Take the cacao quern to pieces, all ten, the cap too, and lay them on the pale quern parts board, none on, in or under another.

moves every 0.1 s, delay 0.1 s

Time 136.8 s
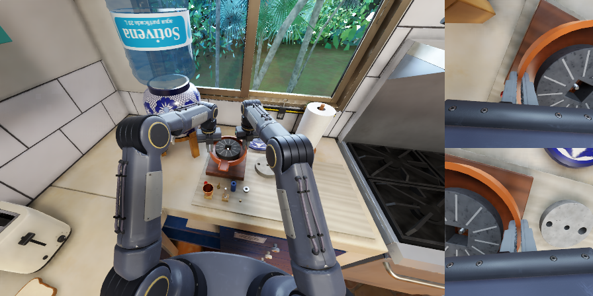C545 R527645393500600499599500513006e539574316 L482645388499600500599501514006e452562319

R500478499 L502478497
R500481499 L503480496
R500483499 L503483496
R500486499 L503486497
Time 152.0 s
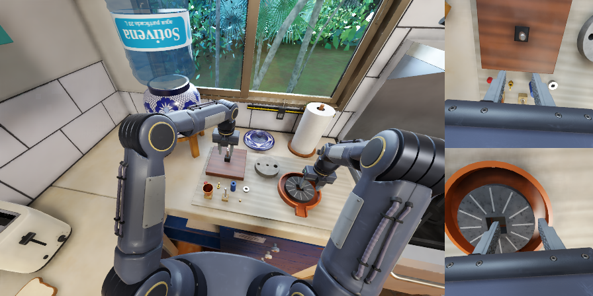C545 R598665346500600500598500480060e573553293 L501639377500600500598500481040e458558315

R500504499
R500504500
R499505500
R500505500
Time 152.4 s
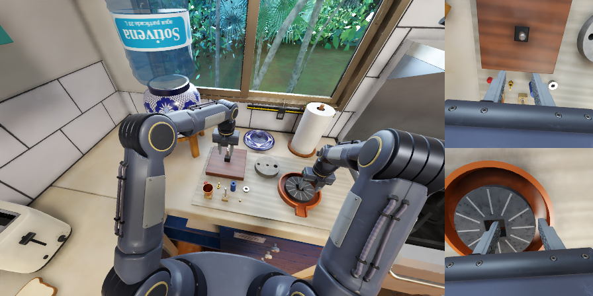C545 R598667346500600500598500479060e573554294 L501639377500600500598500481040e458558315

R500505499
R500504499
R499504498
R499504498
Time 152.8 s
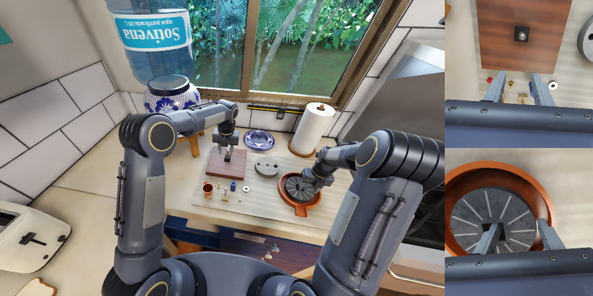C545 R598670346500600500598500479060e574556295 L501639377500600500598500481040e458558315

R499504499
hold
R499501499
hold
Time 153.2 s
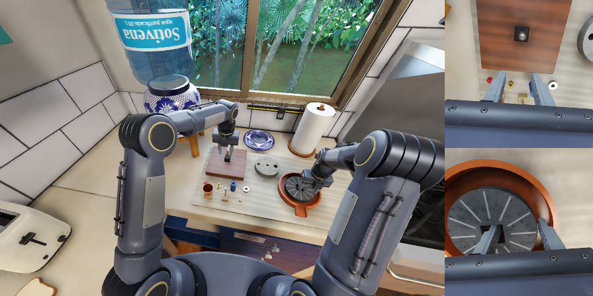C545 R598671346500600500598500479060e574556296 L501639377500600500598500481040e458558315

hold
R500499499
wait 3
R499499499500500500460
R499499499500500500460
R499499499501500500460
hold
hold
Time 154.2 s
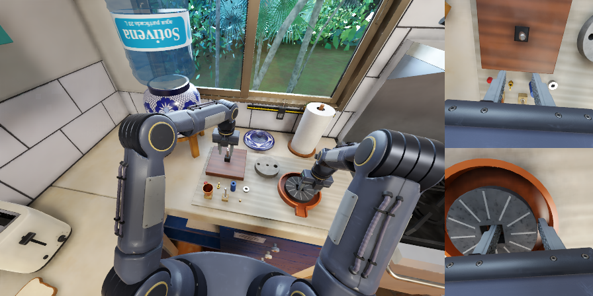C545 R598671346500600500598500479055e574556296 L501639377500600500598500481040e458558315

R498499500500500500460
R499499500500500500490
R499499500500500500490
R499499500500500500490
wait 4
R499497499
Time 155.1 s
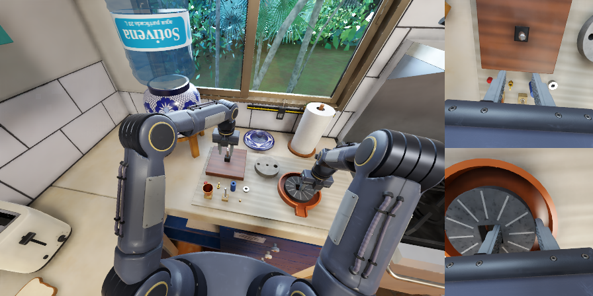C545 R598671346501600500598500479049e574556296 L501639377500600500598500481040e458558315

R499495499
R499493500
R499492500500500501500
R499492499
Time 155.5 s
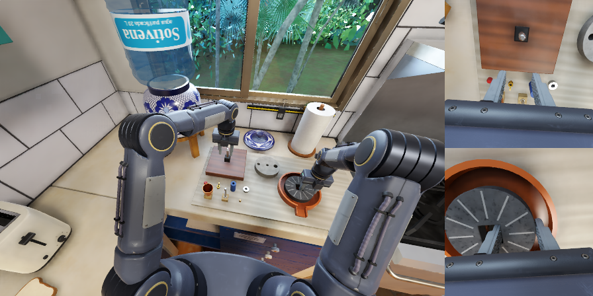C545 R598670346501600500598499479049e574556295 L501639377500600500598500481040e458558315

R498493498
R498491499
R499491499
hold
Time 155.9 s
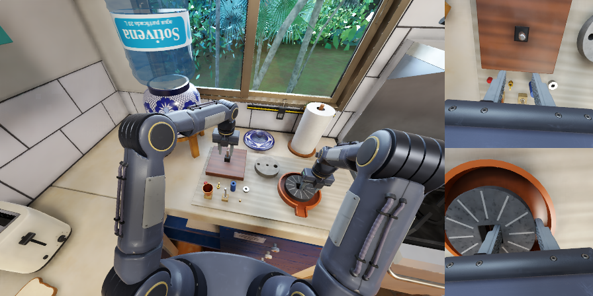C545 R598668346501600500598499479049e573555294 L501639377500600500598500481040e458558315

hold
hold
R499494499501500502500
R499491499
R500487499
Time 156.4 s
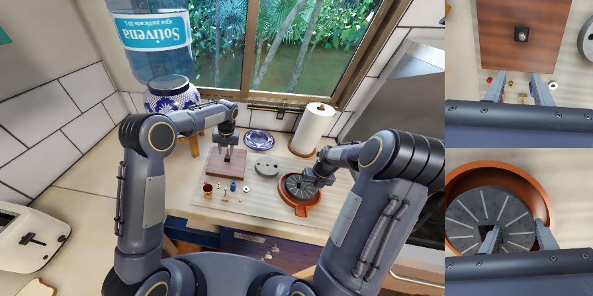C545 R598667346500600500598500479049e574554293 L501639377500600500598500481040e458558315

R500484500
R503484501
R506486502
R513491504
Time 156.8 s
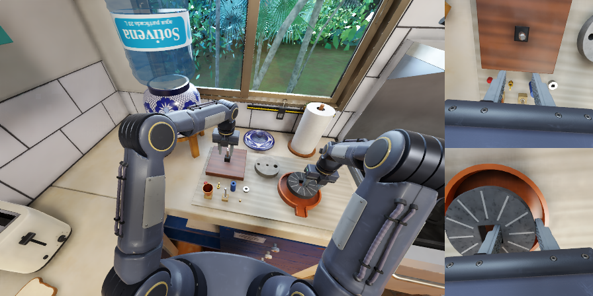C545 R600661346500600500598500479049e574553291 L501639377500600500598500481040e458558315

R518494506
R521497508
R521497509
R522497508
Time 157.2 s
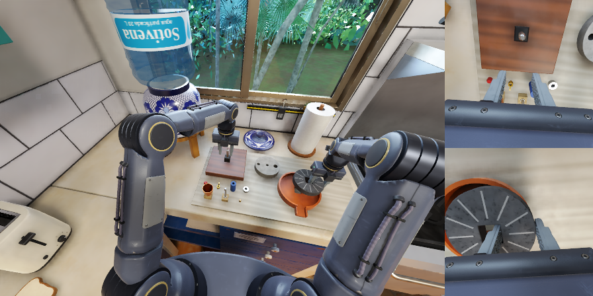C545 R609661350500600500598500479049e578556294 L501639377500600500598500481040e458558315

R521497507
R521498507
R522497507
R521497507
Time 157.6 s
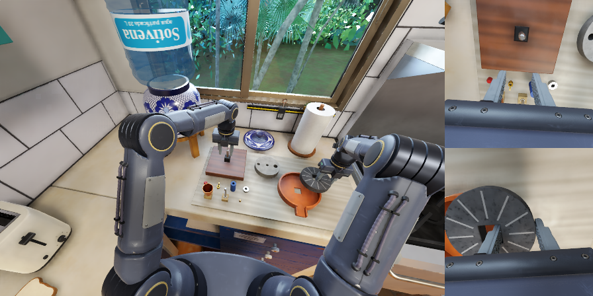C545 R619661353500600500598500479049e582561297 L501639377500600500598500481040e458558314

R520497508
R519498508
R520497508
R520497507
